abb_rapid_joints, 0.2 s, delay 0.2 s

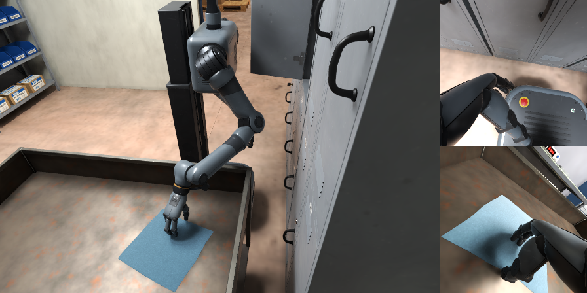R joints 37 -1 129 108 -19 -50 -16, 0 -597 612, -1 -1 -100, -33 -94 1, 61, tips 17 8 123, 27 85 125, 6 85 124, -13 40 67. L joints -42 16 -21 98 23 -44 45, 153 178 442, -32 -65 -69, -65 -38 66, 96, tips 17 13 122, 29 -106 123, 6 -107 125, -18 -107 121. Torso joints 561. Camera 328 -1198 1501, -18 77 -62, 98 19 -6
T_ROB_R: MoveAbsJ [36.7,-0.7,129.3,107.9,-18.7,-50.1,-16.0], vmax, fine, tool0;
T_ROB_R: g_MoveTo 60.8;
T_ROB_R: Set_thumb [17.0,8.1,123.4];
T_ROB_R: Set_index [27.1,85.3,124.6];
T_ROB_R: Set_middle [5.6,85.3,124.3];
T_ROB_R: Set_ring [-13.1,40.3,67.0];
T_ROB_L: MoveAbsJ [-42.2,15.9,-21.0,98.4,23.3,-43.9,44.5], vmax, fine, tool0;
T_ROB_L: g_MoveTo 96.0;
T_ROB_L: Set_thumb [17.1,12.6,122.0];
T_ROB_L: Set_index [29.1,-106.2,123.4];
T_ROB_L: Set_middle [5.6,-107.0,124.6];
T_ROB_L: Set_ring [-18.0,-107.0,121.0];
Set_torso [561.2];

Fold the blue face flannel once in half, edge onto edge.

T_ROB_R: MoveAbsJ [36.9,-1.1,129.5,107.7,-18.6,-50.3,-15.9], vmax, fine, tool0;
T_ROB_R: g_MoveTo 17.5;
T_ROB_R: Set_thumb [18.9,41.6,117.4];
T_ROB_R: Set_index [26.0,68.1,122.6];
T_ROB_R: Set_middle [5.6,69.3,121.2];
T_ROB_R: Set_ring [-13.1,40.3,64.0];
T_ROB_L: MoveAbsJ [-42.3,15.9,-21.1,98.6,23.1,-44.0,44.6], vmax, fine, tool0;
